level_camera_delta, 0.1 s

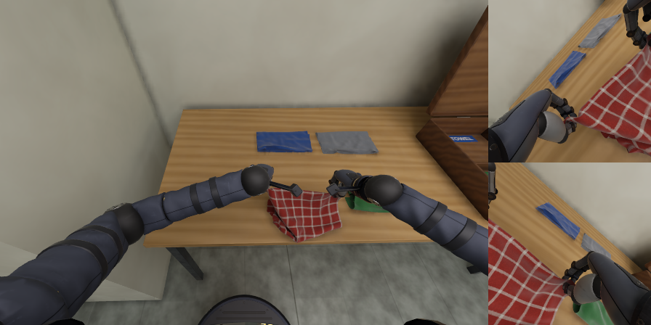R 305 583 354, 1 100 3, 1 -3 100, 0, tips 16 42 123, 24 54 125, 6 54 124, -10 43 56, -22 42 51. L 69 582 373, 0 100 3, -29 3 -96, 0, tips 16 -41 122, 23 -55 124, 7 -55 124, -10 -43 56, -22 -41 51. Base. Head 0 50. Camera 681, 0 77 64, 100 0 0

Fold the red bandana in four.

R496475504502499500500t501508497i499495498m500497499r500500500l501499501 L494475500502497500500t500495498i499503499m499503499r500501500l500500500 B500500500 E500501
